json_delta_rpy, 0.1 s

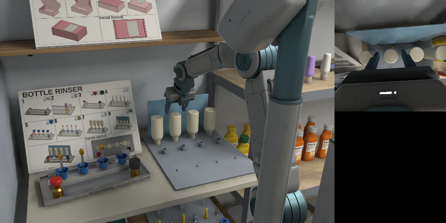R 652 44 151, 50 0 -87, 0 -100 1, 64. Base. Camera -456 497 633, 87 -33 -38, -35 -94 0

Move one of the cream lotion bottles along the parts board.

{"arm": {"position": {"x": -0.2, "y": 0.3, "z": -9.3}}}
